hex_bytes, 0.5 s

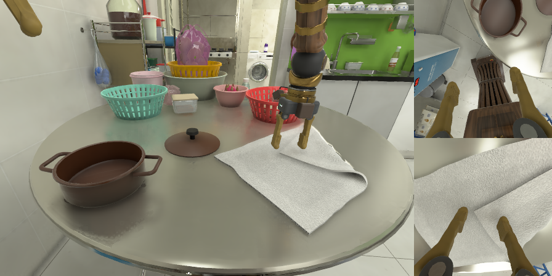R 230 243 483, -2 100 -1, 100 2 6, 60. L -212 -17 176, 0 100 0, 76 0 65, 100. Camera 1019, 0 43 90, 100 -1 0

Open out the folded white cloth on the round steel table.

81080189581880F80D654800800800800800800000
